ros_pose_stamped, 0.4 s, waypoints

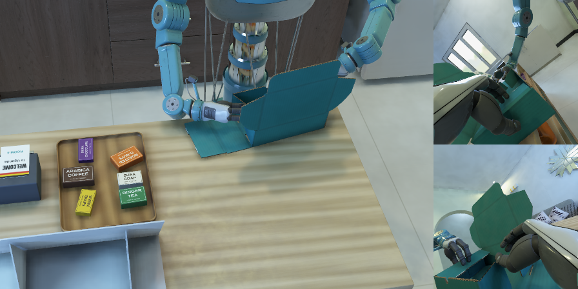R 489 -118 873, -14 97 -18, 90 20 40, 16, tips 19 36 122, 21 66 125, 5 67 125. L 439 78 867, 8 -36 -93, -19 91 -36, 52, tips 15 -13 125, 21 -80 126, 4 -80 125. Base. Camera 1845 -529 2222, -67 16 -73, 18 98 5
right_pose: {position: {x: 0.4889, y: -0.1183, z: 0.8729}, orientation: {x: -0.373, y: -0.672, z: -0.509, w: 0.387}}
right_gripper: {position: 0.0157}
right_thumb: {thumb_x: 0.0192, thumb_y: 0.0357, thumb_z: 0.1220}
right_index: {index_x: 0.0210, index_y: 0.0661, index_z: 0.1253}
right_middle: {middle_x: 0.0048, middle_y: 0.0667, middle_z: 0.1253}
left_pose: {position: {x: 0.4394, y: 0.0779, z: 0.8665}, orientation: {x: -0.101, y: 0.978, z: -0.184, w: 0.020}}
left_gripper: {position: 0.0523}
left_thumb: {thumb_x: 0.0151, thumb_y: -0.0129, thumb_z: 0.1246}
left_index: {index_x: 0.0213, index_y: -0.0804, index_z: 0.1256}
left_middle: {middle_x: 0.0040, middle_y: -0.0800, middle_z: 0.1251}
base: {forward: 0.0000, left: 0.0000, turn_left: 0.000}

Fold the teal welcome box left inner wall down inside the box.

right_pose: {position: {x: 0.4872, y: -0.1195, z: 0.8677}, orientation: {x: -0.377, y: -0.671, z: -0.504, w: 0.391}}
right_gripper: {position: 0.0240}
right_thumb: {thumb_x: 0.0152, thumb_y: 0.0272, thumb_z: 0.1239}
right_index: {index_x: 0.0209, index_y: 0.0658, index_z: 0.1250}
right_middle: {middle_x: 0.0039, middle_y: 0.0666, middle_z: 0.1253}
left_pose: {position: {x: 0.4408, y: 0.0758, z: 0.8461}, orientation: {x: -0.103, y: 0.993, z: -0.064, w: 0.005}}
left_gripper: {position: 0.0515}
left_thumb: {thumb_x: 0.0151, thumb_y: -0.0134, thumb_z: 0.1246}
left_index: {index_x: 0.0213, index_y: -0.0803, index_z: 0.1257}
left_middle: {middle_x: 0.0041, middle_y: -0.0790, middle_z: 0.1253}
